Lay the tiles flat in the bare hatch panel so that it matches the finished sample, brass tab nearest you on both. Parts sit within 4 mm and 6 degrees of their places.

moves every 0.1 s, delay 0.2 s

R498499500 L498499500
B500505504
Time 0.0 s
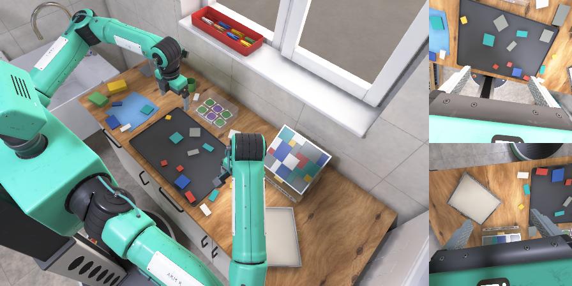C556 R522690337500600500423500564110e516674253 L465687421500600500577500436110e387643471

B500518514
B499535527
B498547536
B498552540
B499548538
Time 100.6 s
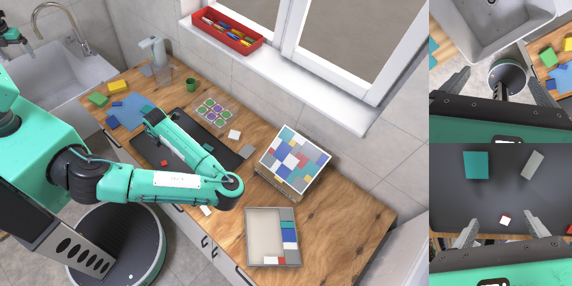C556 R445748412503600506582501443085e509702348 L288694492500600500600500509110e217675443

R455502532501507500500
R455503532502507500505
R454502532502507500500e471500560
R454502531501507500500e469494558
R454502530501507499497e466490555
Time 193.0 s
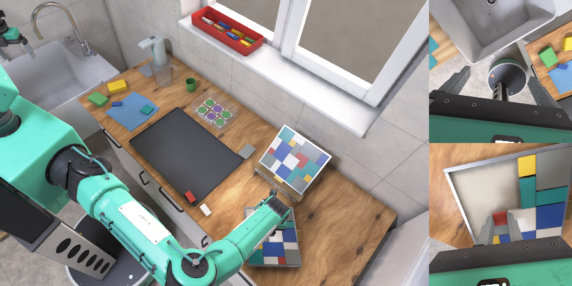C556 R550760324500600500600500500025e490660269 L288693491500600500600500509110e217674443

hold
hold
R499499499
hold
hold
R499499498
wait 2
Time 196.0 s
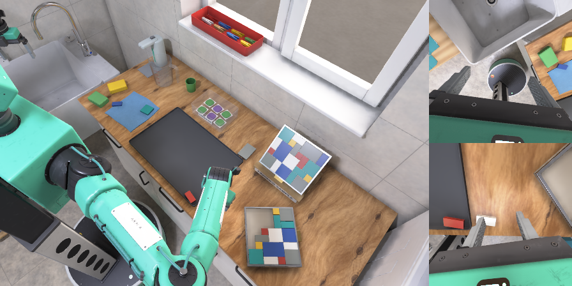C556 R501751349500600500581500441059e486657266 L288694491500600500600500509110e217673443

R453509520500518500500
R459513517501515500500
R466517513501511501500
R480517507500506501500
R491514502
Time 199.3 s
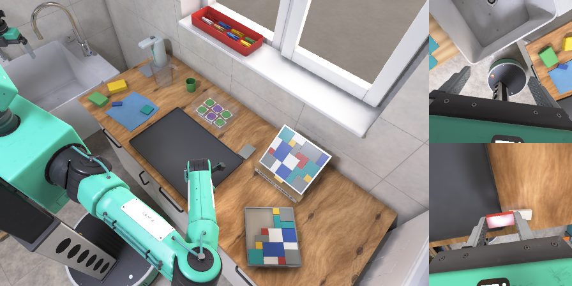C556 R494754356499600500573500432051e491661270 L288694491500600500600500509110e217674443

R550493480500481499500
R549495479500481500500
R550496478500481500500
R550497478500481499500
R550499478500482499500
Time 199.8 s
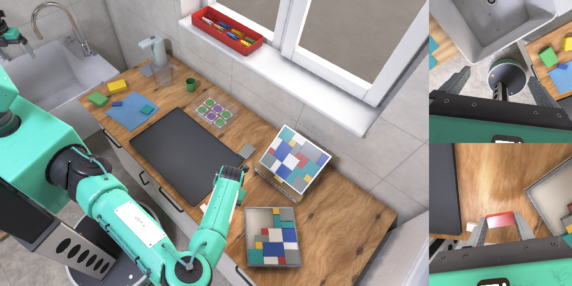C556 R521751346499600500592501460051e488659268 L288693491500600500600500509110e217674443

R550501478500482499500e506509505
R548504479500482500500
R541509481500484499500
R532514483500488499500
R519515489
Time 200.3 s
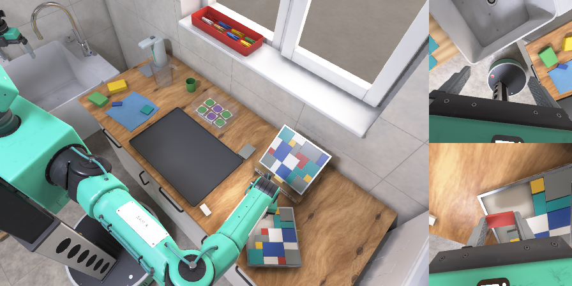C556 R546752335499600500600501492051e491662271 L288693491500600500600500509110e217674443

R507513495
R500507499
hold
hold
R499499499500499500500
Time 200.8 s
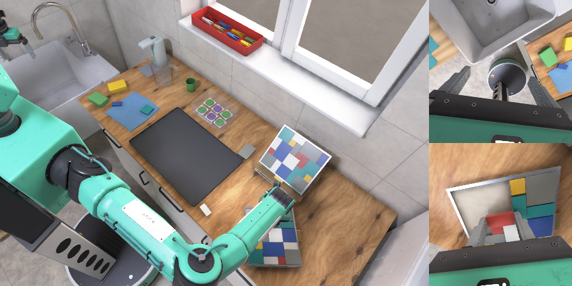C556 R553759331500600500600500499051e493664273 L288693491500600500600500509110e217674443

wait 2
R499499500
R499500500
R499502500
R499502499
R499502499
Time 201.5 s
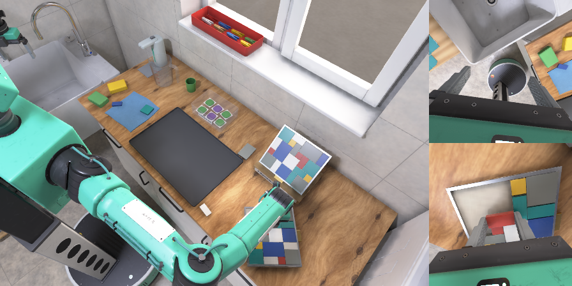C556 R553759331500600500600500500051e493664273 L288693491500600500600500509110e217674443

hold
R499501500
R499500499
hold
R500499498
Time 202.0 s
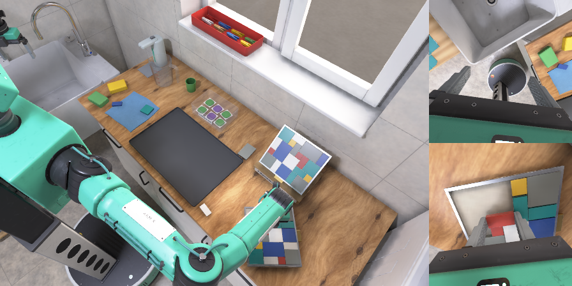C556 R553760331500600500600500500051e493664273 L288693491500600500600500509110e217674443

hold
hold
R499499499
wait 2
R499499499500500500514
R499499499500500500507
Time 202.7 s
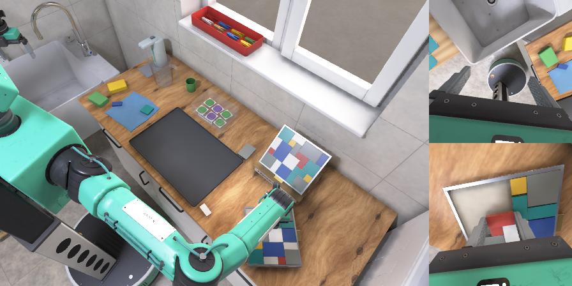C556 R554760331500600500600500500051e493664273 L288693491500600500600500509110e217674443

hold
hold
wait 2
R498494501
R496488503
R488483511
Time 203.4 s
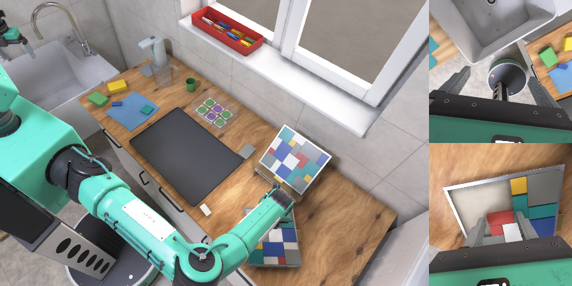C556 R553760331500600500600500500058e493664273 L288693491500600500600500509110e217674443

R479481521
R470483532500501500500
R464487539500503500500
R462491541501504500500
R462494540501504500500
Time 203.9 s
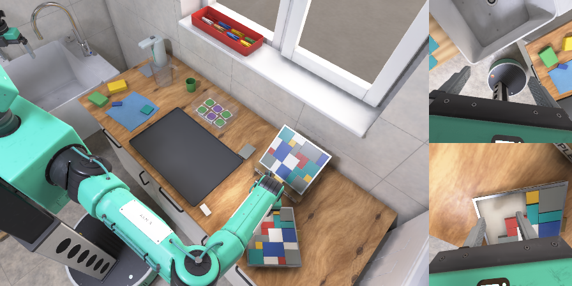C556 R542752344500600500600500498058e492663272 L288693491500600500600500509110e217674443

R462495540501504500500
R461496541501505500500
R461497541501505500500
R461497542501505500500
R461497541501505501500
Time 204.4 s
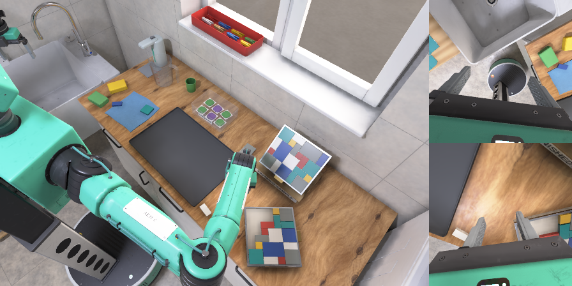C556 R522749365501600501599499490058e497667279 L288693491500600500600500509110e217674443

R462497541501505501504
R462498540501504500500
R462497541501504500500e517520535
R462498540501505500500
R462498541501505500500
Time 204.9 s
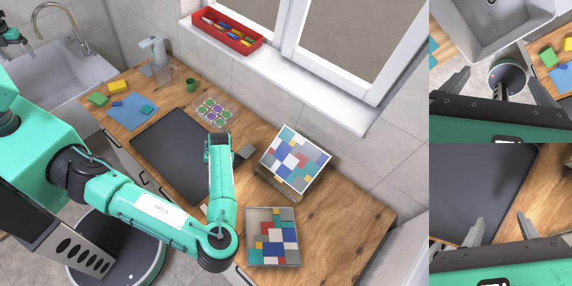C556 R503749387501600502598500481062e506678293 L288693491500600500600500509110e217674443

R461500540501505500500
R461499540501504500500
R460500540501504500503e508520553
R461500540501505500500e505518555
R461500540501505499496e502518557
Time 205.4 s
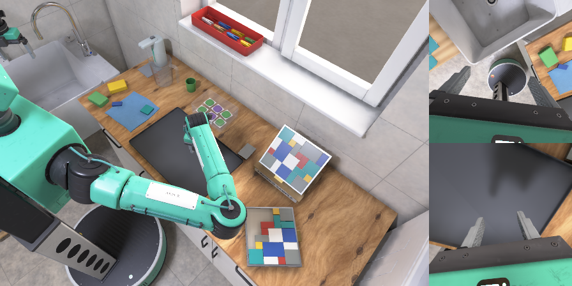C556 R483748408501600504596500473065e512689318 L288693492500600500600500509110e217673443

R461500539501505500500
R461500540501504500500
R462500540501505500500
R462501539501505500500
R461501539501505500500
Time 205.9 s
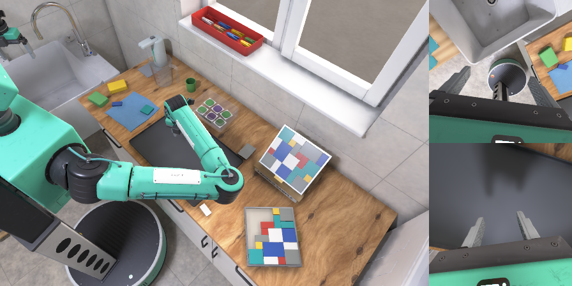C556 R463749429502600505594499465061e510698347 L288694492500600500600500509110e217673443

R462501539501504499500
R462501540502504499500
R463502539502505500500e476506551
R463503539501505500500
R463503539501505500500
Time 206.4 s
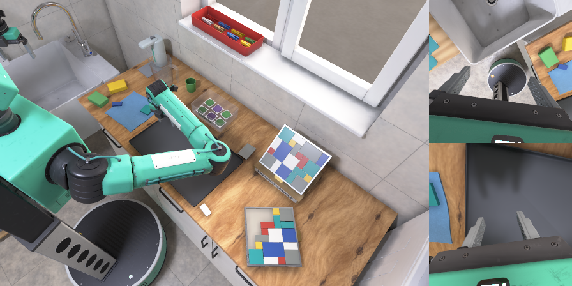C556 R443750451504600506590499457061e500704376 L288694492500600500600500509110e217673443

R463504539501504500500
R463506538502504500500
R463509537
R467513533501501500500
R473515527
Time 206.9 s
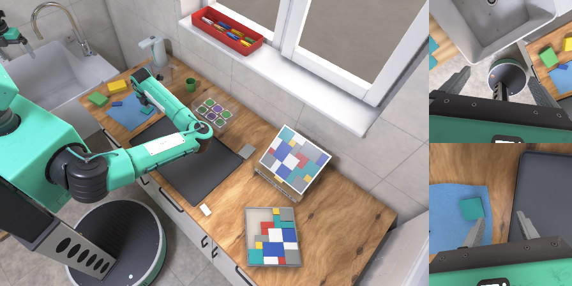C556 R423753471504600506587499450061e483707398 L288694492500600500600500509110e217674443

R484516515
R494513505501500500500
R500508500
hold
hold
